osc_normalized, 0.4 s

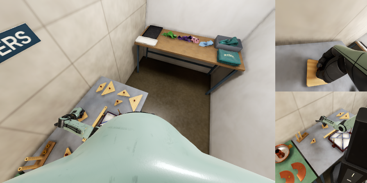R 394 567 855, 0 0 -100, 99 15 0, 8, tips 20 44 149, 31 72 150, 9 70 150, -13 49 75. Base. Camera 99 0 1766, 54 -1 -84, -1 -100 0

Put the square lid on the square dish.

[0.001, -0.041, 0.288, 0.000, 0.000, 0.000, 1.00, -0.007, 0.008, 0.000, 0.001, -0.007, -0.001, -0.003, -0.006, -0.005, 0.000, 0.006, -0.016, 0.000, 0.000, 0.000]
